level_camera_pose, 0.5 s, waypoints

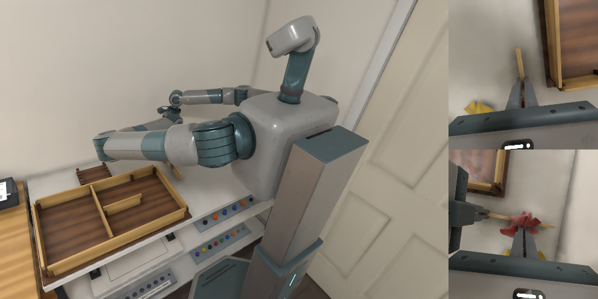R -222 760 1136, -17 98 -13, -60 0 80, 3. L -169 820 1015, 0 100 1, -83 0 -56, 7. Base. Camera 855, 7 56 83, 99 -12 0
R445690534483598487440500580003 L458705504500600501417500444007 B500500500

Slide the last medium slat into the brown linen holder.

R445690534483598487440500580005 L480702467500600500417500444000
